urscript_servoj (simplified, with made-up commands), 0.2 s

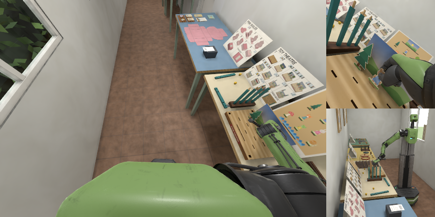R joints -14 53 81 -51 82, 385 -627 894, 9 -23 -97, 47 -85 25, 0, tips 20 59 116, 21 72 127, 4 65 128, -9 33 67. Torso joints 829. Base. Camera 117 2 1568, 51 2 -86, 3 -100 0
servoj([-0.2484, 0.9289, 1.4141, -0.8920, 1.4330])
rq_move(255)
set_thumb([0.020, 0.059, 0.116])
set_index([0.021, 0.072, 0.127])
set_middle([0.004, 0.065, 0.128])
set_ring([-0.009, 0.033, 0.067])
set_torso([0.829])
set_base([0.000, 0.000, 0.0000])

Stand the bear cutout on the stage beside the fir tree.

servoj([-0.2516, 0.9342, 1.4199, -0.8959, 1.4379])
set_thumb([0.020, 0.077, 0.103])
set_index([0.021, 0.062, 0.126])
set_middle([0.005, 0.054, 0.124])
set_torso([0.821])
set_base([0.000, 0.000, 0.0001])
